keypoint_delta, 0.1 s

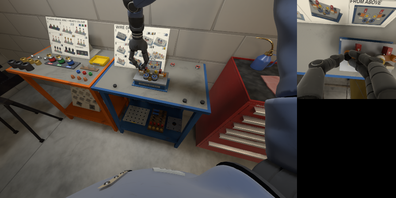R -62 422 639, 0 100 0, 97 0 -23, 12, tips 0 -18 177, 15 16 178, -15 17 178. Base. Camera 535, 0 77 63, 100 0 0

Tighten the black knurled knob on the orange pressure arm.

R500502502510501511490501490t500501500i500500500m500497500 B500500500
